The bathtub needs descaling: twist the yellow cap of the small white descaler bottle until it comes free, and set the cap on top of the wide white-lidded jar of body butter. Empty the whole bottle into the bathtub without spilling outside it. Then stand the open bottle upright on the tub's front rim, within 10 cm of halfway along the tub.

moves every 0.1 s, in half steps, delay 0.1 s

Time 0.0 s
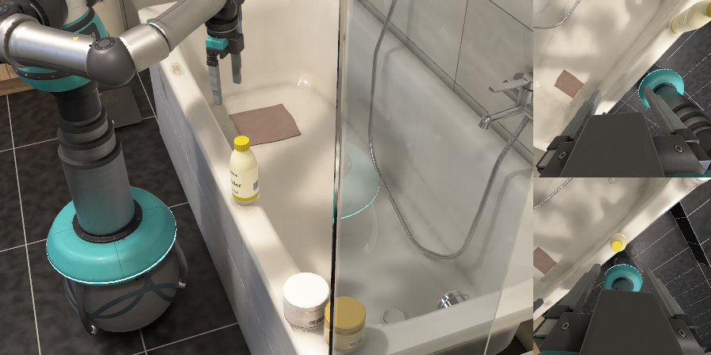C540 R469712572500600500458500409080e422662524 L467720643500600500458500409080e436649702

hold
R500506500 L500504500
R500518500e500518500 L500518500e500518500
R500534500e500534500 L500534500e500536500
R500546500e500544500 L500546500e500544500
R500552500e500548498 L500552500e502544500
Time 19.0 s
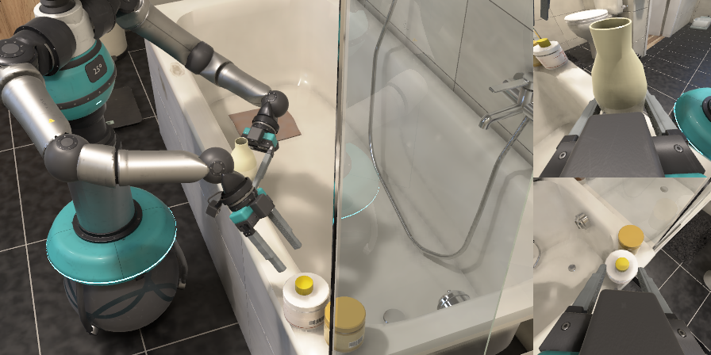C540 R499753487557577470453500412058e398699501 L471775567461542418410500543065e443740660

R464478521 L500490500
R475484514 L498478500
R487492507 L500462500
L500452500
L502456500
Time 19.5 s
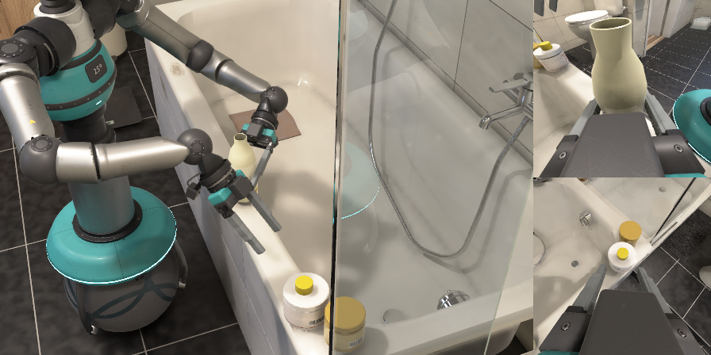C540 R491747492557577470453500412058e390696496 L470771567461542418410500543065e444740662

L502468500
L500484500
hold
hold
L500498500
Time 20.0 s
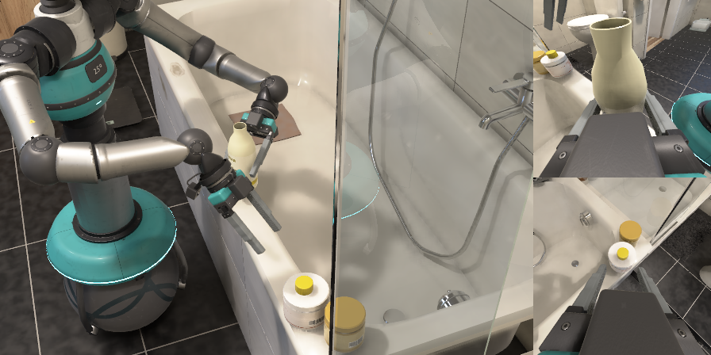C540 R491747492557577470453500412058e390696496 L471764567461542418410500543065e445738663

L500498502
L507498504500494500500
L516498508500488500500
L527498516500480500500
L537496524500474500500
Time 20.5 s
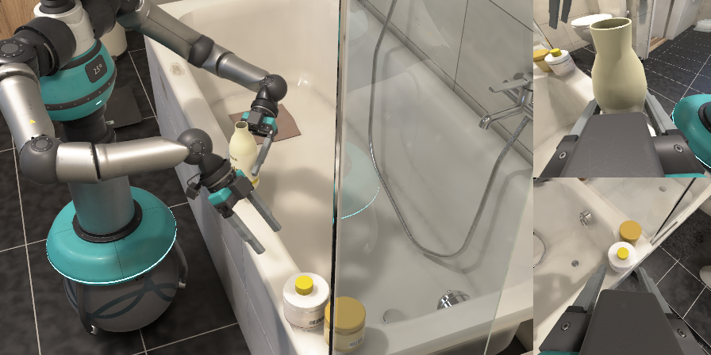C540 R491747492557577470453500412058e390696496 L472764568465542416408500539065e444738665

L547498532500470500500e485490541
L557498538500468500500
L562496542500468500500
L562496542500468500500
L564498542500468500500
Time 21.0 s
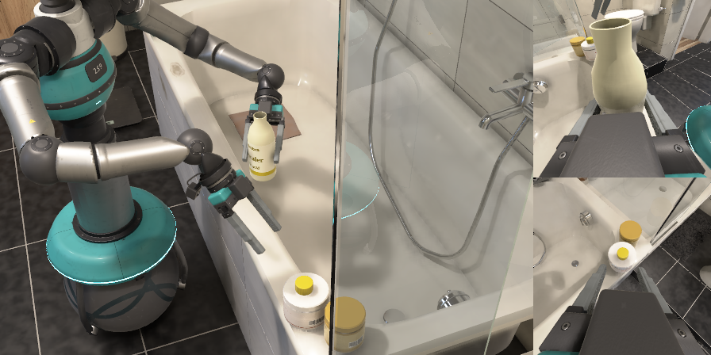C540 R491747492557577470453500412058e390696496 L486764577490542410401500511065e440736675

L561498540500468502500
L554498536499466506500
L545500530497462513500
L532498521495464528500
L517498512492466541500
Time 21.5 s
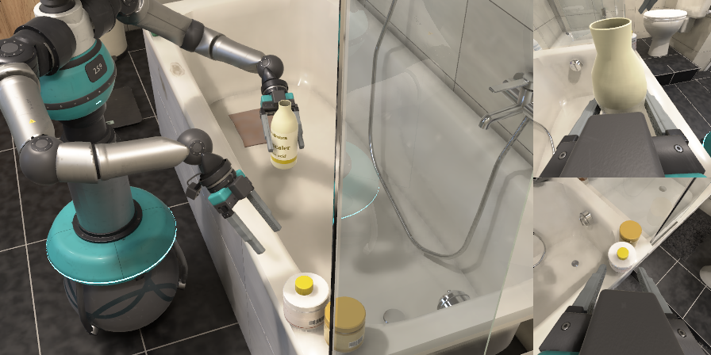C540 R491747492557577470453500412058e390696496 L501764588517542411403494478065e436734681

L507500504490468550500
L500502502487472557500
L500500500484472560500
L500504500484472560500e505492505
L500506500486472559500
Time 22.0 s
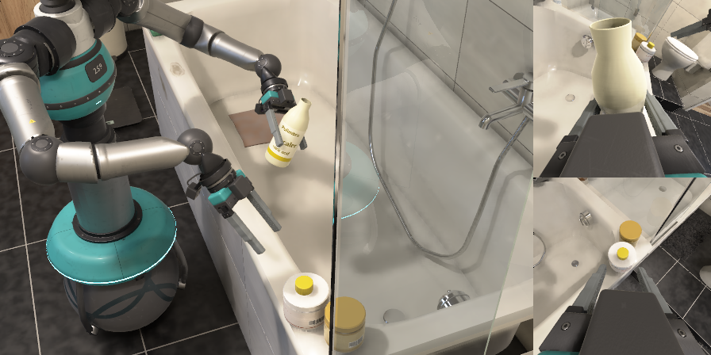C540 R491747492557577470453500412058e390696496 L504764589523542412427448456065e436733683

L500506502485472557500
L500506502483472558500
L500506500482472560500
L500504498477472559500
L500504498475474558500
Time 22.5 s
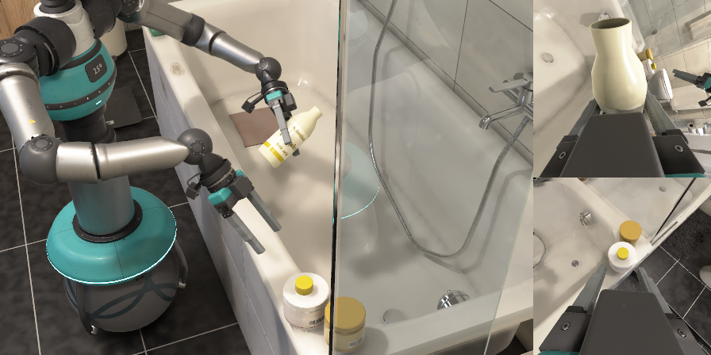C540 R491747492557577470453500412058e390696496 L504766590523541412480413454065e437732683

L500504500473476558500
L500504500473476556500
L500504500473478558500
L500500500471480559500
L500498498473482558500
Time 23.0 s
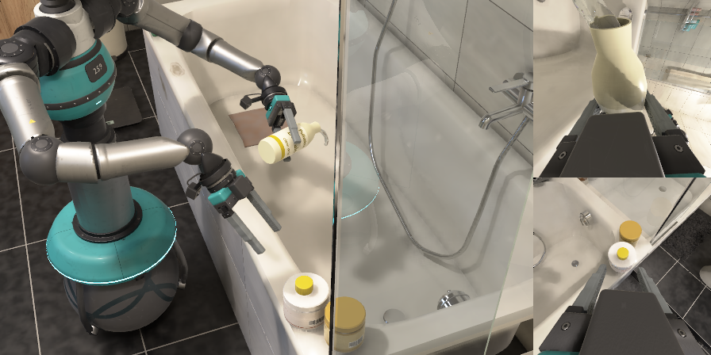C540 R491747492557577470453500412058e390696496 L504767589524531408540410480065e435735682

L498498499473484556500e497506497
L500498500474486552500
L500498502476488545500
L500496500478492536500
L500498498482494529500
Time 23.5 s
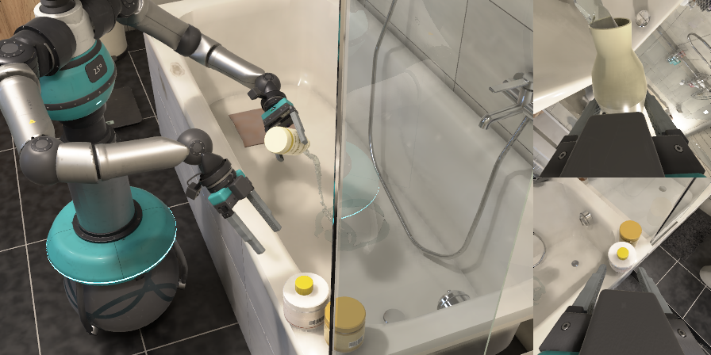C540 R491747492557577470453500412058e390696496 L504767589525519405580441509065e433738680

L501498498486496520500
L502498500492498510500
L500500500497500505500
hold
hold
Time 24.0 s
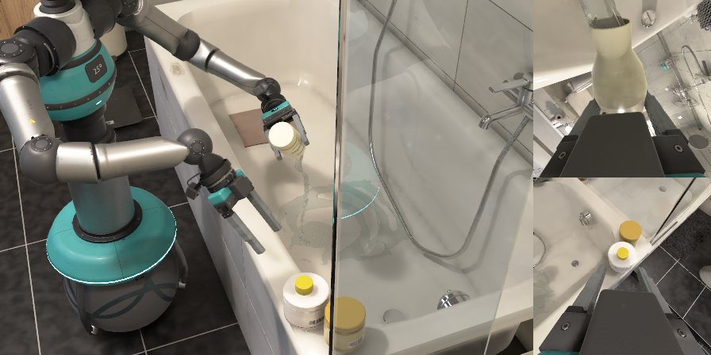C540 R491747492557577470453500412058e390696496 L504767589526512404588457518065e432740678

hold
hold
hold
hold
hold
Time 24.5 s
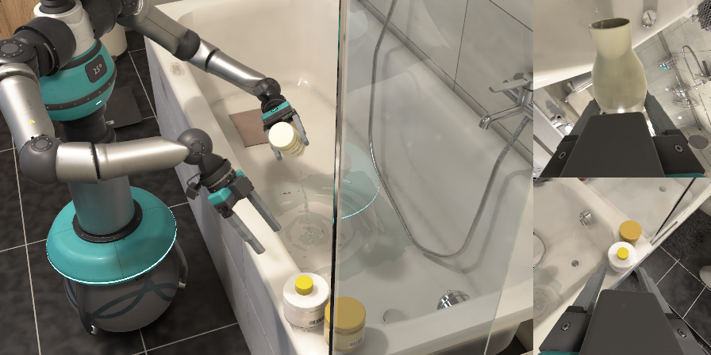C540 R491747492557577470453500412058e390696496 L504767589525513404588457518065e432740678

hold
hold
hold
hold
hold
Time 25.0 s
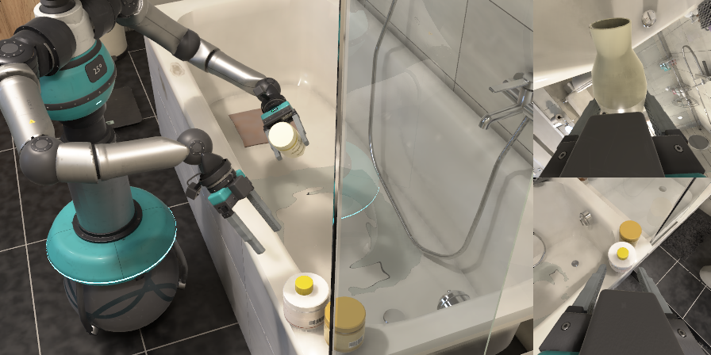C540 R491747492557577470453500412058e390696496 L504767589525513404588457518065e432740678

hold
hold
hold
hold
L500496500504502491500
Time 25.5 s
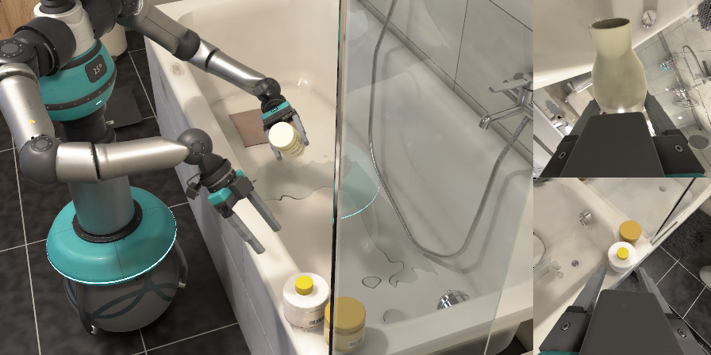C540 R491747492557577470453500412058e390696496 L504767589525513404588457518065e432740678

L500494500507506478500
L498490500513512460500
L498488499519518442500
L498486499523524426500
L496486499523530418500
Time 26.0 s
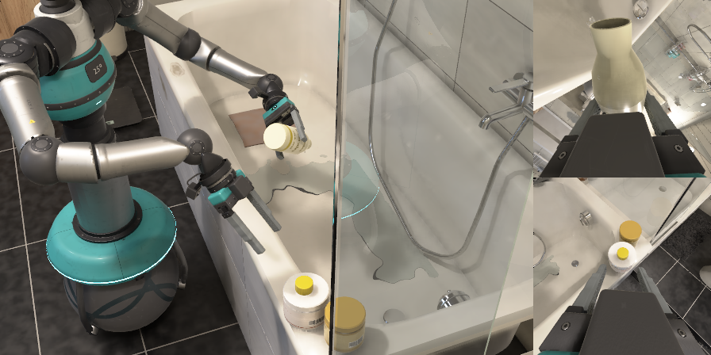C540 R491747492557577470453500412058e390696496 L504765589521515403572431505065e433739678

L489488507522532414500e513490501
L479490515520532413500e503488512
L464492529515536412500e489490523
L449496543513538412500
L430498558511538413500
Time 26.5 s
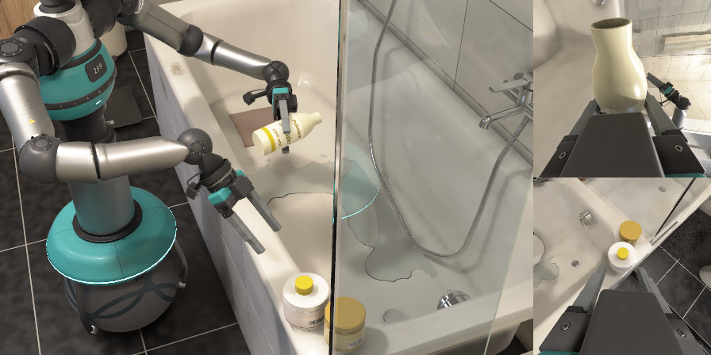C540 R491747492557577470453500412058e390696496 L499762592507523403496403476065e435737680

L414498569510540413500
L403502575506542414500
L400508580504544417500
L397512583502546417500
L397514583499546420500
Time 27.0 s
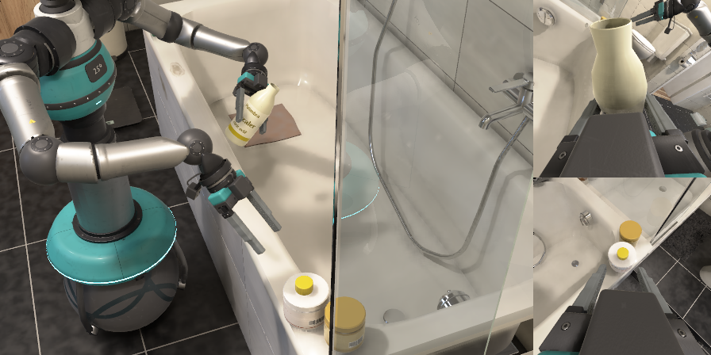C540 R491747492557577470453500412058e390696496 L475762611493532406419442486065e418733695

L404518577498542435500
L409520574500538449500e432482523
L425518562500530465500e447480517
L444514547501522479500e462484511
L463510532502512491500e477490508
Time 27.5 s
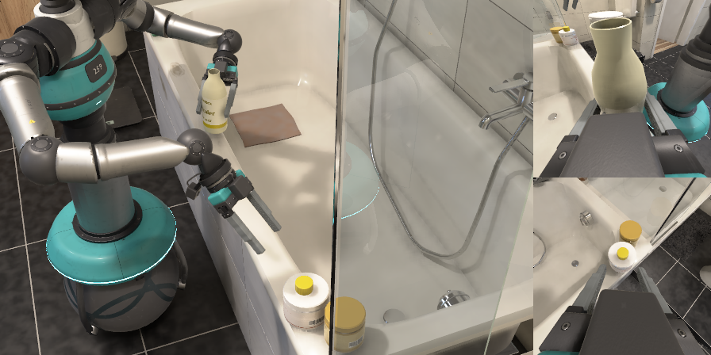C540 R491747492557577470453500412058e390696496 L450766632480540411402496520065e398729702

L478506520501506498500
L492502510
L499500502
hold
hold
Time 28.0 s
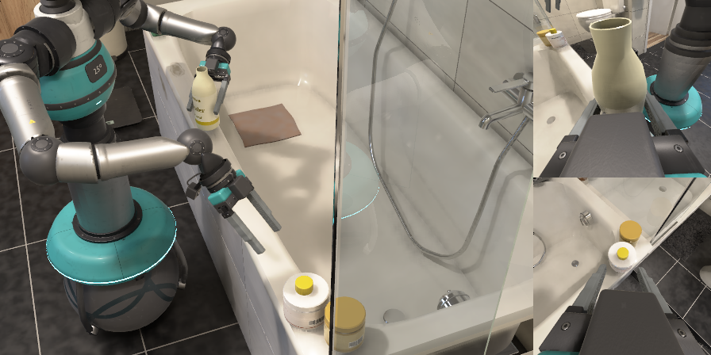C540 R491747492557577470453500412058e390696496 L444768637476542412404500526065e394727703

L500510502
L500522502
L500528502
L500528502
L500522500
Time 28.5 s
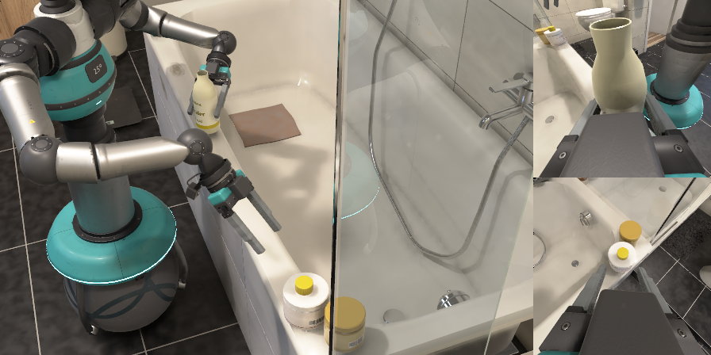C540 R491747492557577470453500412058e390696496 L444773637476542412403500526065e395729702

L502512500500500500515
L500506500
hold
hold
hold
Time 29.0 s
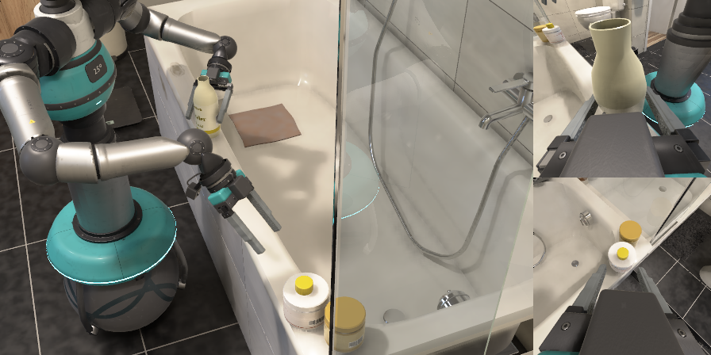C540 R491747492557577470453500412058e390696496 L445775637476542412404500526080e395730701

hold
L502496508
L504492517
L508486533
L513478546
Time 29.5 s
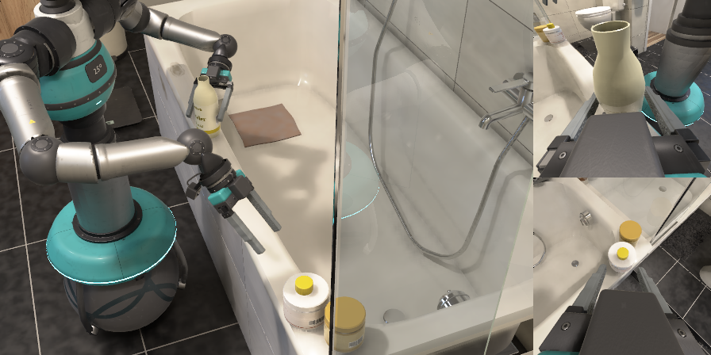C540 R491747492557577470453500412058e390696496 L445774639476542412404500526080e395729702

L517470562
L520462571e515468519
L520448571
L520438565
L513446546
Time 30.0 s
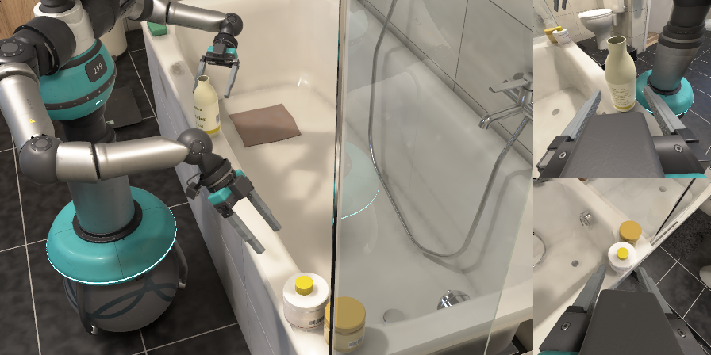C540 R491747492557577470453500412058e390696496 L450763658476542412403500526080e399720707

L507460529
L503480514
L501494504
hold
L500500500
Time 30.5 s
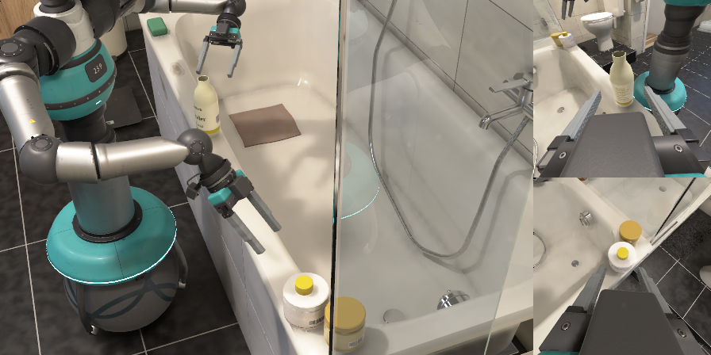C540 R491747492557577470453500412058e390696496 L452755663476542412403500526080e399718708

hold
hold
hold
hold
hold
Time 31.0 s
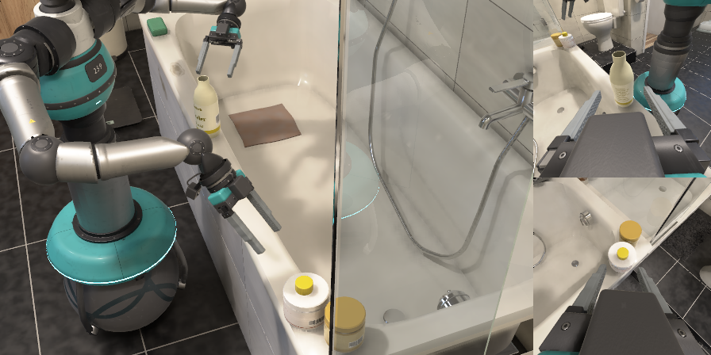C540 R491747492557577470453500412058e390696496 L452755663476542412404500526080e400718708

hold
hold
hold
hold
hold
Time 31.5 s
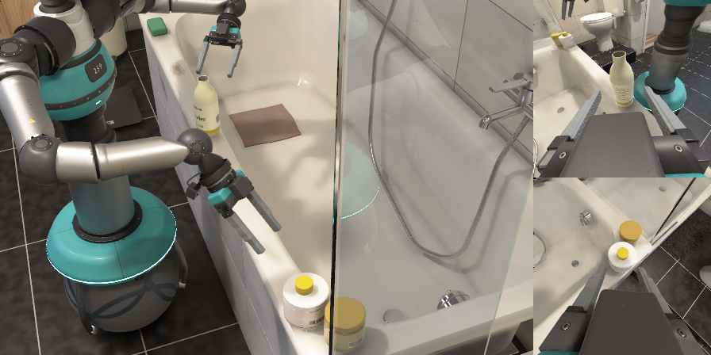C540 R491747492557577470453500412058e390696496 L452755663476542412404500526080e400718708

hold
hold
hold
hold
hold
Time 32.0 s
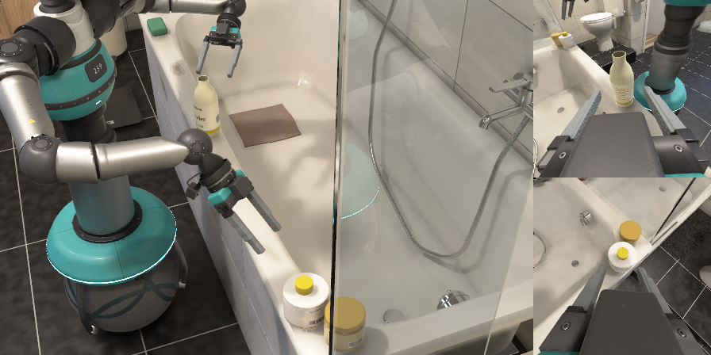C540 R491747492557577470453500412058e390696496 L452755663476542412404500526080e400718708

done
